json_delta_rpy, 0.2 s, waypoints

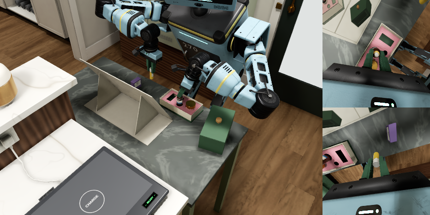R 356 -115 130, 0 0 -100, -5 -100 0, 18. L 386 96 113, 13 -33 -94, -93 -36 0, 18. Base. Camera 1226 692 1022, -54 -46 -70, -65 76 0

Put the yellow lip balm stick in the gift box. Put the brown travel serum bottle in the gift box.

{"right": {"position": {"x": 0.1, "y": -0.1, "z": 0.0}, "grip": 0.12}, "left": {"position": {"x": 0.0, "y": 0.0, "z": -4.0}, "rotation": {"roll": -0.1, "pitch": -0.1, "yaw": 0.1}, "grip": 0.12}, "base": {"forward": 0.0, "left": -0.1, "turn_left": 0.0}}
